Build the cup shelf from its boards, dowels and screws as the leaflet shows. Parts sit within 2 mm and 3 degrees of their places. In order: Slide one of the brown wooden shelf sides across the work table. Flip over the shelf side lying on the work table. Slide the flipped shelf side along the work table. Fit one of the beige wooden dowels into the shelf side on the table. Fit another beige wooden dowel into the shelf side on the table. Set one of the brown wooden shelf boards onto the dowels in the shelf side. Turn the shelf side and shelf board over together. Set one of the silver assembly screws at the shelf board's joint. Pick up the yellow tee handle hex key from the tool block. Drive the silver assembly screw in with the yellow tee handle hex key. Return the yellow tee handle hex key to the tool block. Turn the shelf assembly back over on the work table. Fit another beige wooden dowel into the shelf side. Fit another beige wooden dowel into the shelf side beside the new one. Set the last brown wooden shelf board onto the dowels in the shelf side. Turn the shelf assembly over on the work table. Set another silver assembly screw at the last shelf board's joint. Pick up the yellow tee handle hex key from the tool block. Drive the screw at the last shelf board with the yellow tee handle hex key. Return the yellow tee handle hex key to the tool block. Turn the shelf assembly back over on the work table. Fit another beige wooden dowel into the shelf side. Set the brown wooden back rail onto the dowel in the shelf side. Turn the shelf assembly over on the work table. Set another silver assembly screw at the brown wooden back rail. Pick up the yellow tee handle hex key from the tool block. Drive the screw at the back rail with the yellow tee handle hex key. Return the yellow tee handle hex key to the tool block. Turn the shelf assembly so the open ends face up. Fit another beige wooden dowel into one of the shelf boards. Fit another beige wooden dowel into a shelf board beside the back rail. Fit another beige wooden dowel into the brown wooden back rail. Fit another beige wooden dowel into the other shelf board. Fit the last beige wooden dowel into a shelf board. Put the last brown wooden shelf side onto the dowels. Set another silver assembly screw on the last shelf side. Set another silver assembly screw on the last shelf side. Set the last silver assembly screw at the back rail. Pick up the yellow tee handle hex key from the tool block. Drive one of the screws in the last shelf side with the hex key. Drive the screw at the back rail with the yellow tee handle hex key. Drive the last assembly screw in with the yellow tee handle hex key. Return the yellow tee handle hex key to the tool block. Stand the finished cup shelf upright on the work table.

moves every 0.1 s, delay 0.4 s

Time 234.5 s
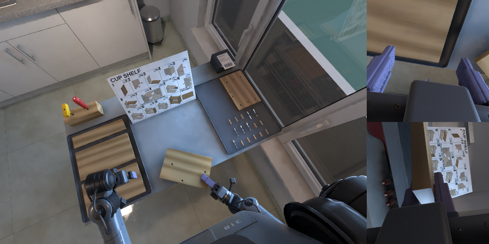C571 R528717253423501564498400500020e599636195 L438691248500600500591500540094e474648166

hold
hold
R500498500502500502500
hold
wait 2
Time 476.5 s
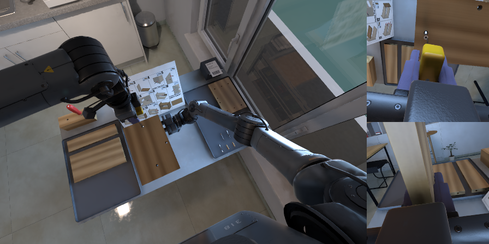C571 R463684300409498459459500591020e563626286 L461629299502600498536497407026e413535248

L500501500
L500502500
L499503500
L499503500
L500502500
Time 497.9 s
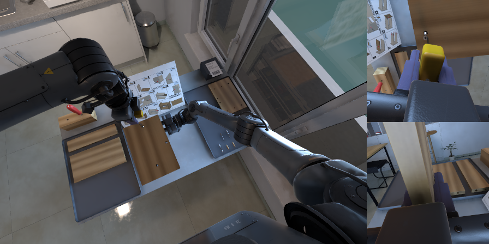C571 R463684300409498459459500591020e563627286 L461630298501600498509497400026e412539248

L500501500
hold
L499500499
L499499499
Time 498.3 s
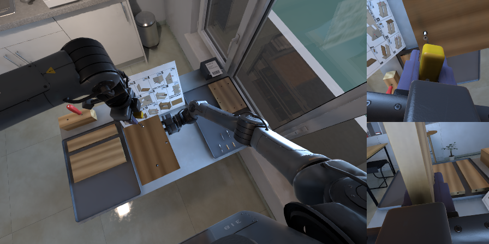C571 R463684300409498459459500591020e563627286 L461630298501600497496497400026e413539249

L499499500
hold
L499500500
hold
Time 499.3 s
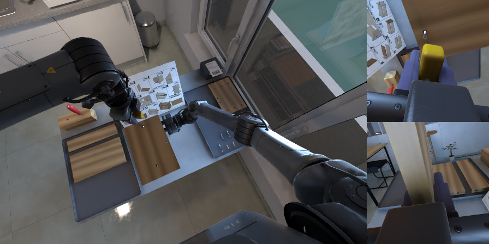C571 R463684300409498459459500591020e563626286 L460630298500600497496497400026e413538249

L500503500501498500500
L500502499501494500500
L500502500500492500500
L500502500500491500500
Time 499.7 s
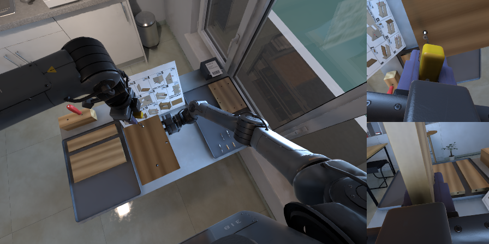C571 R463684300409498459459500591020e563626286 L460630298500600496496496400026e413539249

L500502500500491500500
L500502500500491500500
L500502500500491500500
L500502499501490500500
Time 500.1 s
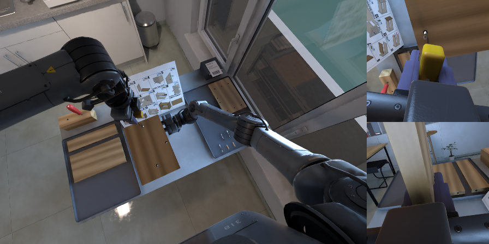C571 R463684300409498459459500591020e563626286 L460630298501600497504497400026e413539249

L500502499501490500500
L499503500500491499500
L500502500500491500500
L500502500500491500500
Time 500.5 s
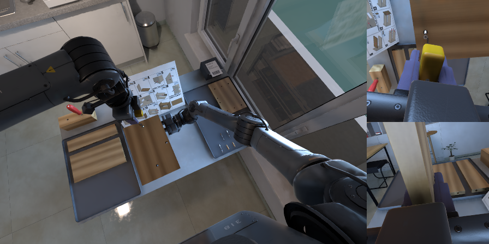C571 R463684300409498459459500591020e563626286 L460630298501600497518497402026e412540249

L500502500500493500500
L499501500
hold
hold
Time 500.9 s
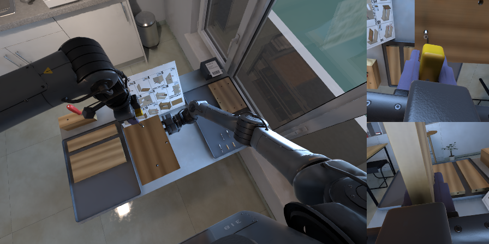C571 R463684300409498459459500591020e563626286 L460630298501600497532497405026e411541248

L500500500
L500499500
L501499501
L501499502
hold
L500500501
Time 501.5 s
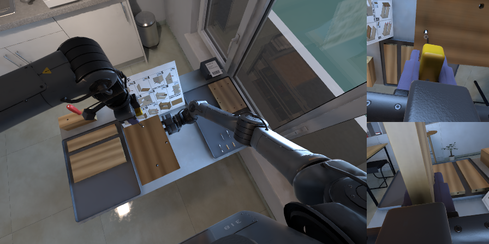C571 R463684300409498459459500591020e563626286 L460630298502600497536497407026e411542248

hold
hold
hold
L499501500
L499502500
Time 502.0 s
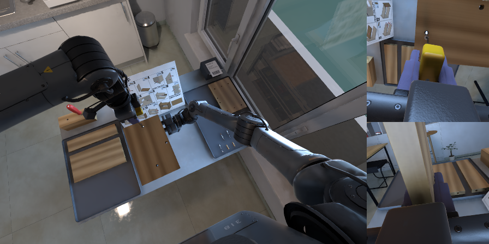C571 R463684300409498459459500591020e563626286 L461630299502600498536497407026e411542249

L500503500
L499503500500502500500
L499503500500505500500
L499503499500508500500
L500502499500509501500
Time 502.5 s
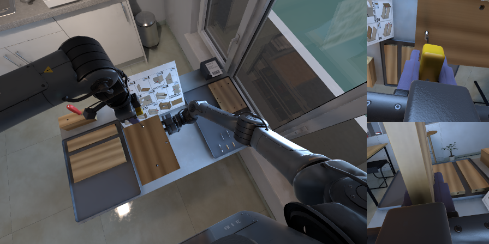C571 R463684300409498459459500591020e563626286 L461630299502600498536497407026e411542249

L500502499500509501500
L499502499500509500500
L499502500500510500500
L499502500500510500500
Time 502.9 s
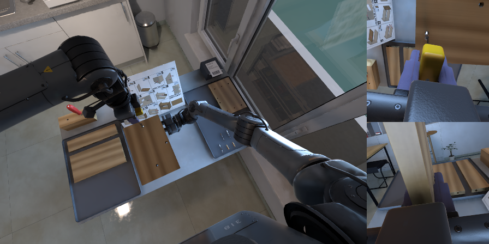C571 R463684300409498459459500591020e563627286 L461630299502600497529497404026e411542249

L500502499500509501500
L500502499500509501500
L499502499500509500500
L499502501499509500500
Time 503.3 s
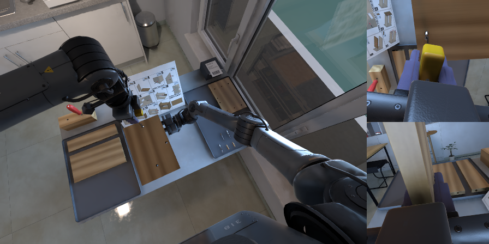C571 R463684300409498459459500591020e563627286 L461630299502600497516497401026e412541249

L499502500499507500500
L499501499500504500500
hold
hold
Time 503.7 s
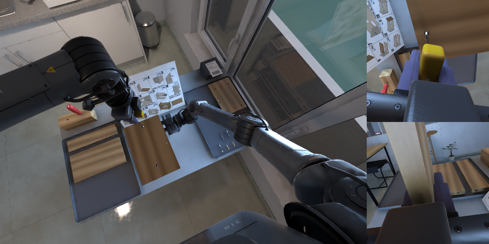C571 R463684300409498459459500591020e563627286 L461630299501600498502498400026e412540249

L499500500
L500499501
hold
hold
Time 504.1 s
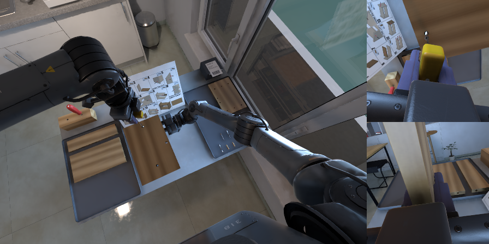C571 R463684300409498459459500591020e563626286 L461630299501600497495497400026e412540249

hold
hold
hold
hold
L500501500
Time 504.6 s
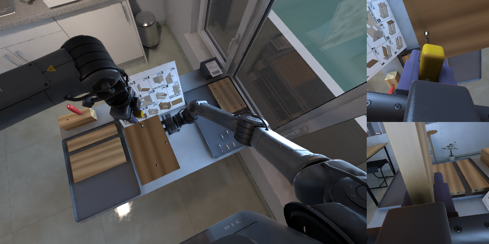C571 R463684300409498459459500591020e563626286 L461630299501600497495497400026e413540249

hold
L500502500
hold
L500503500500498500500
L500502500500494500500
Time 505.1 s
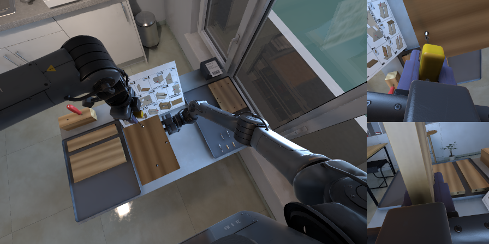C571 R463684300409498459459500591020e563626286 L461630299501600497495497400026e413540249

L500502500500492500500
L500502500500491500500
L500502500500490500500
L500502500500490500500
L500502500500491500500
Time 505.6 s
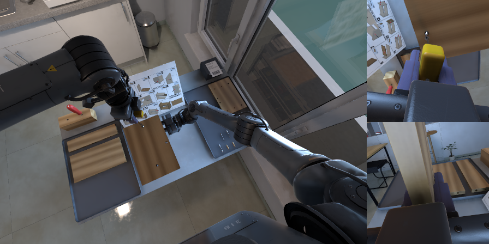C571 R463684300409498459459500591020e563626286 L461630299501600497499497400026e413540249

L500502500500491500500
L500502500500491500500
L500502500500491500500
L500502500500491500500
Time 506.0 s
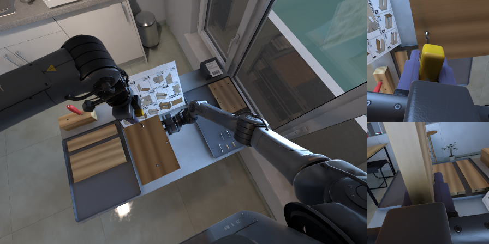C571 R463684300409498459459500591020e563626286 L461630299501600497514497401026e412541249

L500502499501491500500
L500502499501493500500
L500501499500496500500
hold
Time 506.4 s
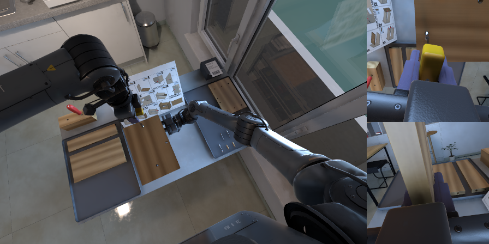C571 R463684300409498459459500591020e562626286 L461630299501600497527497404026e412542249

L500500500
hold
L500499500
L501499500
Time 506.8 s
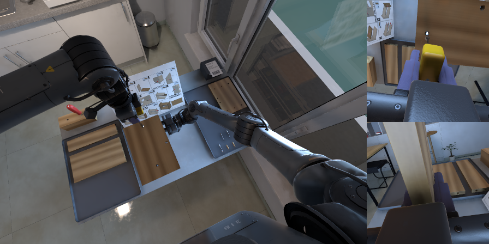C571 R463684300409498459459500591020e563626286 L461630299501600498536497407026e411543249

L501499501
hold
hold
L500500500
hold
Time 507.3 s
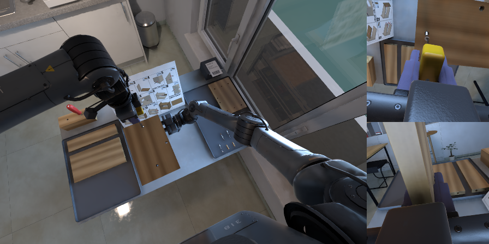C571 R463684300409498459459500591020e563626286 L461630299501600497537497407026e412543249

hold
L500501500
L500502500
L499503500
L499503500500502500500
L500502500500506500500
L499502499500509500500
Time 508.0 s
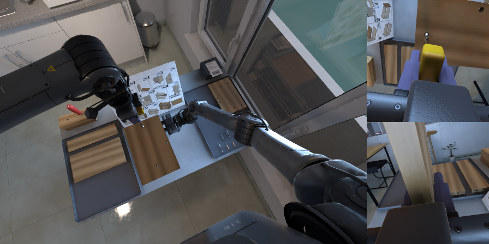C571 R463684300409498459459500591020e563626286 L461630299501600497537497407026e412543250

L499502500500509500500
L499502500500509500500
L499502500500509500500
L500503499500509500500
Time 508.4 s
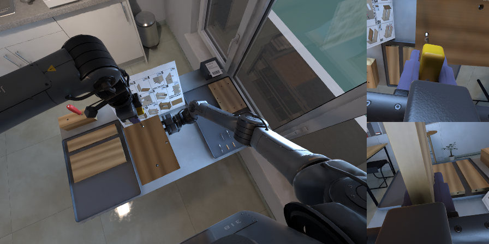C571 R463684300409498459459500591020e563626286 L461630299501600497531497405026e412543250

L499502499500509500500
L499502499500510500500
L500502499500510500500
L500502499500509501500
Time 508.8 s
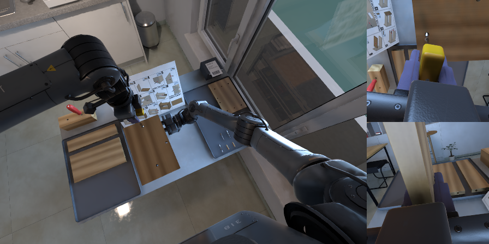C571 R463684300409498459459500591020e563627286 L461630299501600497518497402026e412542249

L500503499500509501500
L499502500499507500500
hold
L500501499500501500500
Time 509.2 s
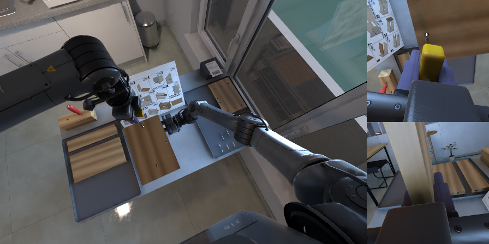C571 R463684300409498459459500591020e563627286 L461630299501600497504497400026e412542249

hold
L500500500
L499499500
hold
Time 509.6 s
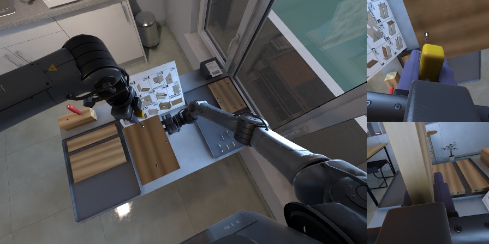C571 R463684300409498459459500591020e563627286 L461630299501600497496497400026e413541250

hold
hold
hold
L500500500
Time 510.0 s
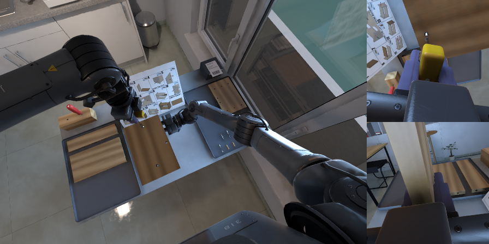C571 R463684300409498459459500591020e563626286 L461630299501600497496497400026e413541250

hold
hold
L500501500
L501502500
L501503500
L500500500
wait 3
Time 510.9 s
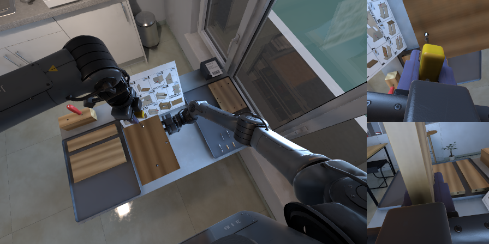C571 R463684300409498459459500591020e563626286 L461630299501600497496497400026e413541250

hold
L499499500
L499498501e501493499
L499497501501500500500
L499497500502500500500e501490497
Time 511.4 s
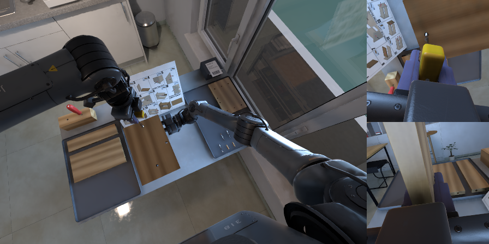C571 R463684300409498459459500591020e563626286 L461630299501600497496497400026e413541250

L499499500502500500500
L499498501e501492498
hold
hold
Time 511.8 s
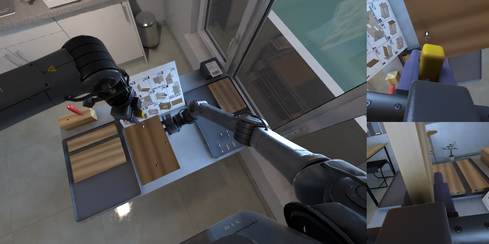C571 R463684300409498459459500591020e562626286 L461630299501600498496498400026e413540249

hold
hold
L499501500
hold
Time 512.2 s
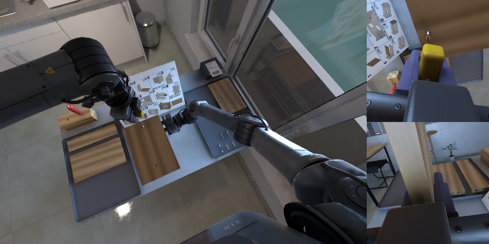C571 R463684300409498459459500591020e562626286 L461629299501600499496499400026e413536248

L500501500
L500501501
L500502501
L500502500
hold
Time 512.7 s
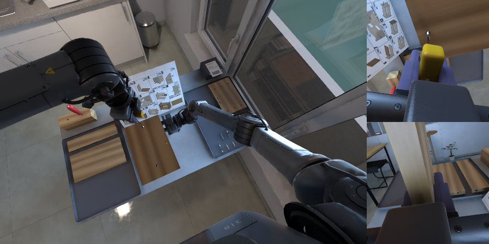C571 R463684300409498459459500591020e562626286 L461630299501600499496499400026e413537248

L500501500
L500502500
hold
hold
